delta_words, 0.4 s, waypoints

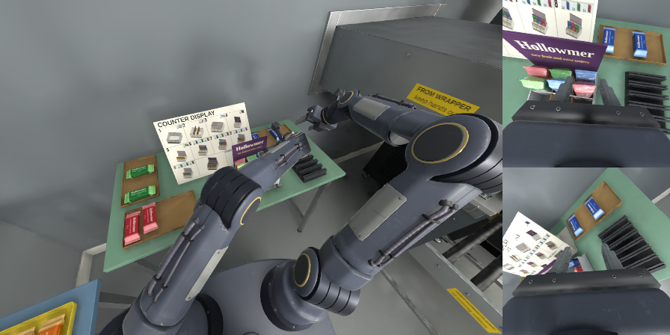R 226 415 602, -36 72 59, 89 46 -2, 58. L 72 515 544, -34 71 62, 88 2 47, 52. Base. Camera 1534, 0 75 66, 100 0 0

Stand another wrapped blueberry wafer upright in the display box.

R left 35 down 37 away 32 tipnear 13 cw 22 tipleft 19 L left 26 up 30 near 6 tipaway 0 B500500500
